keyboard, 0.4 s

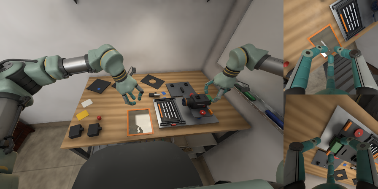R 413 433 409, 0 100 0, -99 0 -11, 60, tips 0 -38 146, 32 19 146, -33 19 146. L -33 396 347, 34 94 4, 94 -34 9, 20, tips 0 18 147, 16 -9 147, -15 -9 147. Base. Head -6 46. Camera 1344, 0 72 69, 100 0 0

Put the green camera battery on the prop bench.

R> a1 f10 L> x1
